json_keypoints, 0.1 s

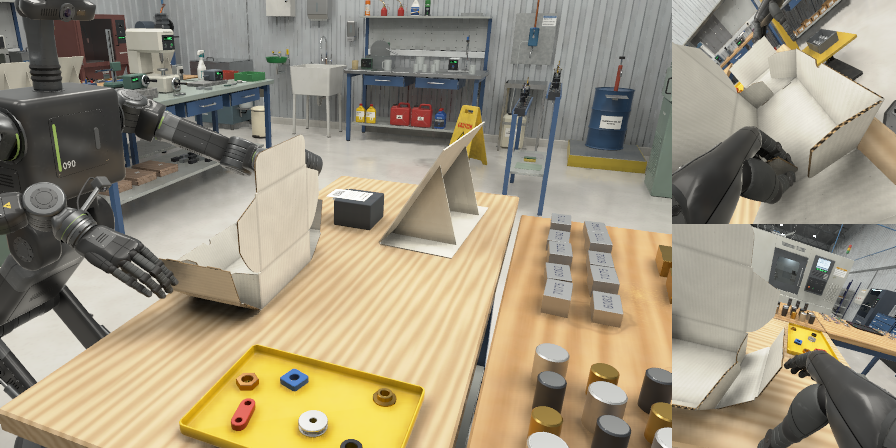R 463 -233 83, 28 35 -89, 96 -18 23, 96, tips 15 -12 123, 21 106 124, 4 106 125, -13 107 122, -28 103 103. L 563 112 17, 1 -1 -100, -11 99 -1, 0, tips 18 -40 123, 23 -52 125, 5 -52 125, -13 -52 120, -26 -50 109. Base. Camera 1115 -909 538, -36 86 -36, 92 38 1
{"right": {"points": [428.8, -274.9, 189.7, 407.3, -222.0, 69.3, 518.2, -243.3, 96.0], "thumb": [15.1, -11.9, 123.1], "index": [21.5, 105.8, 124.0], "middle": [4.1, 106.1, 125.2], "ring": [-12.8, 106.6, 121.6], "little": [-27.9, 103.5, 102.7]}, "left": {"points": [561.2, 112.5, 136.9, 561.7, 121.6, 16.8, 564.0, 101.8, 17.0], "thumb": [18.0, -40.2, 123.0], "index": [23.2, -52.2, 124.8], "middle": [5.3, -51.8, 124.8], "ring": [-12.6, -51.7, 120.2], "little": [-25.8, -49.7, 108.7]}, "base": [0.0, 0.0, 0.000]}

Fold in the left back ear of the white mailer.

{"right": {"points": [433.4, -260.8, 185.2, 409.7, -207.9, 65.2, 520.8, -230.6, 89.3], "thumb": [15.0, -12.0, 123.3], "index": [21.4, 106.1, 124.6], "middle": [4.1, 105.7, 125.3], "ring": [-12.7, 106.7, 121.5], "little": [-28.1, 104.7, 101.8]}, "left": {"points": [561.3, 113.8, 127.5, 560.0, 124.4, 7.5, 562.3, 104.0, 7.5], "thumb": [20.9, -68.5, 108.9], "index": [19.2, -34.2, 115.7], "middle": [4.3, -44.8, 120.4], "ring": [-12.4, -50.5, 119.7], "little": [-25.9, -48.4, 108.0]}, "base": [0.0, 0.1, 0.000]}
